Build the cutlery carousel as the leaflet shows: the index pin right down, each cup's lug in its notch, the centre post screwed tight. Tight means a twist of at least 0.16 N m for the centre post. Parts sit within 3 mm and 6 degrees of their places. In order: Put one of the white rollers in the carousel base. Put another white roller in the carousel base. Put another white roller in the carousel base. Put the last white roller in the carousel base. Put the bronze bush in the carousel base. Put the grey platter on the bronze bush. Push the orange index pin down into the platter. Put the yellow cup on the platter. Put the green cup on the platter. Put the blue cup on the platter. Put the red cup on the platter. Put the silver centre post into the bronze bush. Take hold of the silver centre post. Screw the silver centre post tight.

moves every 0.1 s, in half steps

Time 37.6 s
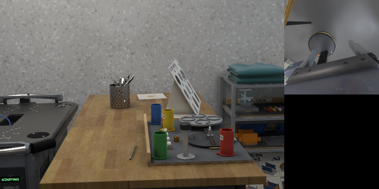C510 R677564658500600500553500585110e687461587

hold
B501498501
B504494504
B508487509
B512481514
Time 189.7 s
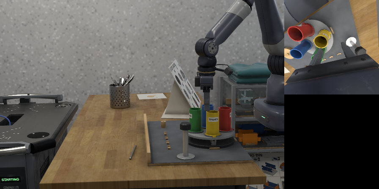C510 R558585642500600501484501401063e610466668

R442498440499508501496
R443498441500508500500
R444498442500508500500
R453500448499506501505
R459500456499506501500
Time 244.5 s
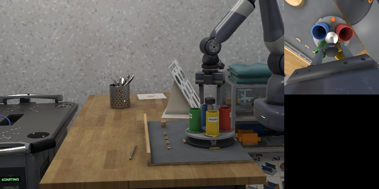C510 R566586667500600500595500470056e617461679

R501500501500394500500
R501500501500396500500
R501500501499394499500
R501498501499394499500
R501498501500396500500
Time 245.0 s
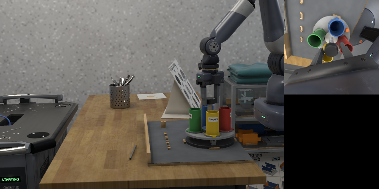C510 R566586667500600500577500564056e617461679

R501500501500394500500
R501500501500394500500
R500500500500394500500
R500498500500394500500
R501500501500396500500
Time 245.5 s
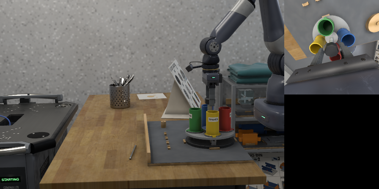C510 R566586666500600500487500599056e618461679

R501500501500392500500
R501500501500394500500
R500498500500394500500
R500498500500396500500
R500498500500394500500
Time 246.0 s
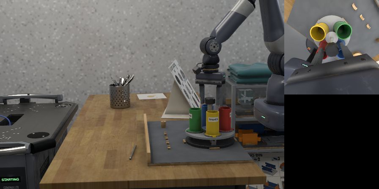C510 R566586666500600500409500542056e618461679

R500500503500392500500
R500500503500394500500
R500500500500396500500
R500498500500394500500
R501498501500392500500
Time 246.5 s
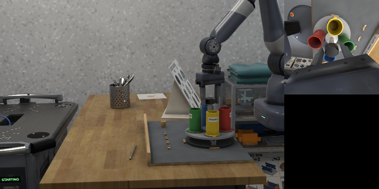C510 R566586666500600500416500446056e617461679

R501498501500394500500
R500500500500398500500
R500500500500414500500
R501500501500440500500
R501498501500470500500
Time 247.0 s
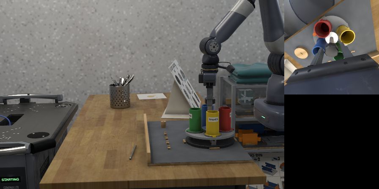C510 R566586666500600501485501401056e617461679

hold
hold
R501500501499500501500
hold
R501500501500500500500
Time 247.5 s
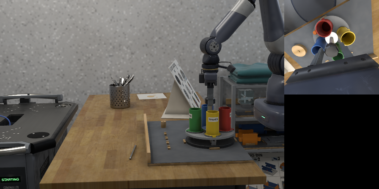C510 R566586666499600500489500401056e618461679

R500500500500500500497
hold
R501498501500500500497
hold
R501500501500500500497
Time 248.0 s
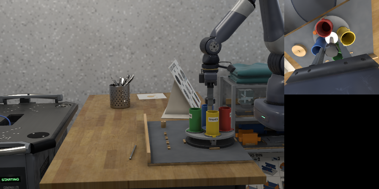C510 R566586666500600500489500401050e618461679

R500500500
R500500500500500500497
hold
R501500501500500500497
hold
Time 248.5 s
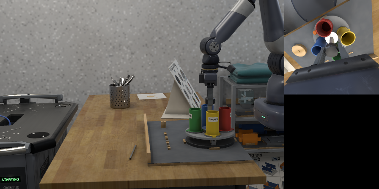C510 R566586666500600501489501401042e618461679

R500498500500500500497
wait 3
R500498500500516500500
R500500500500534500500
R501500501500552500500
R501500501500566500500
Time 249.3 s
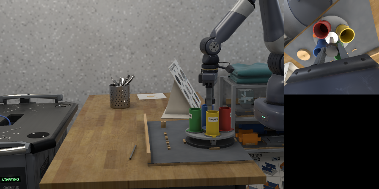C510 R566586666500600501466500406041e617461679

R501500501500572500500
R501500501500574500500
R501500501500574500500
R501500501500574500500
R501500501500574500500
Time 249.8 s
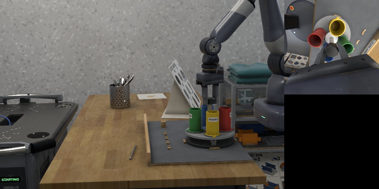C510 R566586666500600501414500449041e617461679

R501500501500570500500
R501500501500556500500
R501500501500542500500
R501500501500522500500
hold
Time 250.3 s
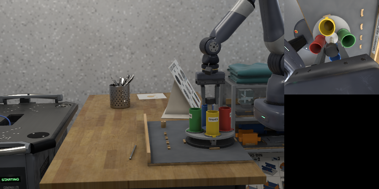C510 R566586666500600500400500494041e617461679

hold
R503500503500516500500
R503500503500534500500
R503500503500552500500
R503500503500566500500
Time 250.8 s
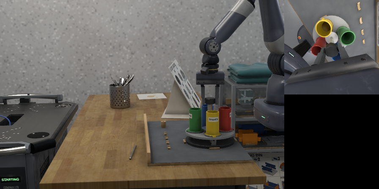C510 R566586666500600500401500517041e617461679

R503500503500572500500
R503500503500574500500
R503500503500576500500
R503500503500574500500
R503500503500574500500
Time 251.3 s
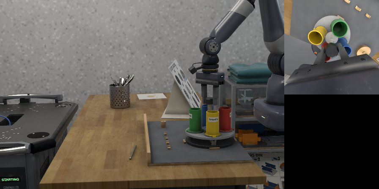C510 R566586666501600500435500576041e617461679

R503500503500572500500
R501500501500558500500
R501500501500542500500
R501500501500524500500
hold
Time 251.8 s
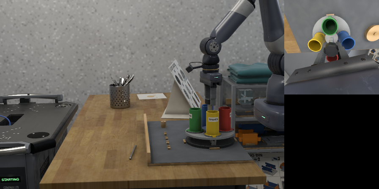C510 R566586667500600500476500597041e617461679

hold
R501500501500502500495
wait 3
R501500501500508500500
R501500501500512500500
R500500500500516500500
R500500500500518500500
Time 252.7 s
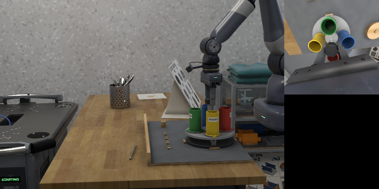C510 R566586667500600500482500598042e617461679

R499500501500518500500
R501500501500518500500
R501500501500518500500
R501500501500516500500
hold
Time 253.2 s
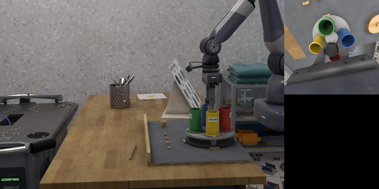C510 R566586667501600500495500600042e617461679

hold
R499500501500502500492
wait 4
R501498501500506500500
R501498501500508500500
R500498503500512500500
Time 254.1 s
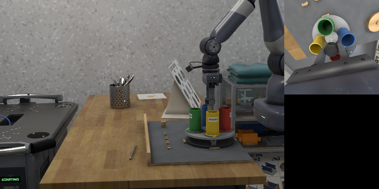C510 R566586667501600500498500600041e617461679

R499498501499514501500
R499498501500516503500
R500498503501516501500
R501498501500514500500
R501500501500512500500
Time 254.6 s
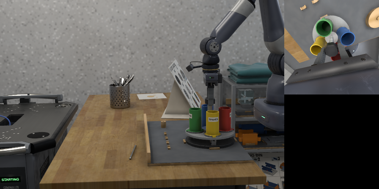C510 R566586666500600500507500600041e618461679

hold
hold
R501500501500506500521
hold
hold
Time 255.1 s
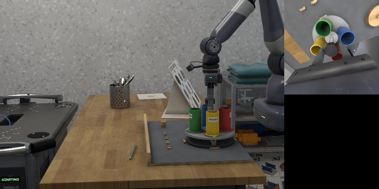C510 R566586667500600500510500599054e618461679

hold
hold
hold
R501486501500500500504
R501472501500500500510
R501460501
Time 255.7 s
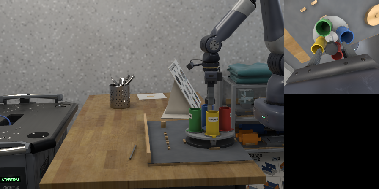C510 R566583667500600500511500599072e620460680

R500450503500500500510
R500438503
R501428501500500500510
R501428501
R499432501500500500506
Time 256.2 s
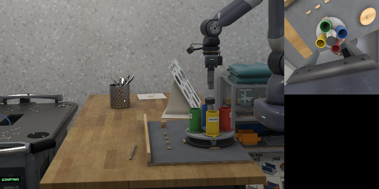C510 R566566667500600500511500599091e633457683

R499440501
R503450500499500499503
R503464500
R501476501
R500488503
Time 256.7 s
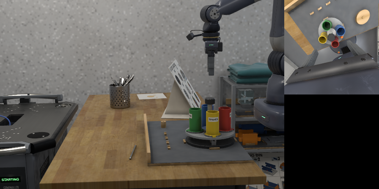C510 R567554667500600499511501599100e640456685

R499496501
R500500500
hold
hold
hold
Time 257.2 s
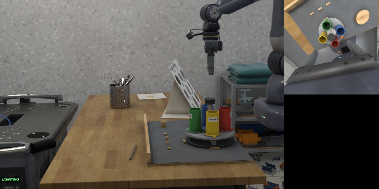C510 R566554667500600499511501599100e640456685

hold
hold
hold
hold
hold
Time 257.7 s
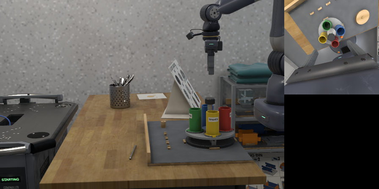C510 R566554667500600499511501599100e640456685

done
